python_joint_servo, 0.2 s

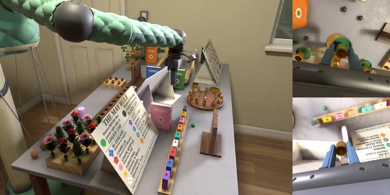R joints 72 70 -87 94 -98 76 -115, 748 -572 297, 0 0 -100, -65 -76 0, 27. L joints 47 23 -29 62 36 -98 153, 963 350 213, 0 0 -100, -63 -78 0, 35. Torso joints 937. Base. Camera 208 -1458 750, 36 81 -47, 92 -40 0
right.servo_j([1.248, 1.220, -1.517, 1.638, -1.707, 1.319, -2.004])
right.gripper.move(0.027)
left.servo_j([0.816, 0.402, -0.507, 1.082, 0.636, -1.711, 2.677])
left.gripper.move(0.035)
torso.move(0.937)
base.move(0.000, 0.000, 0.000)

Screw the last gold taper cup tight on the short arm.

right.gripper.move(0.017)
left.servo_j([0.821, 0.410, -0.527, 1.082, 0.653, -1.705, 2.578])
base.move(0.000, 0.000, -0.001)
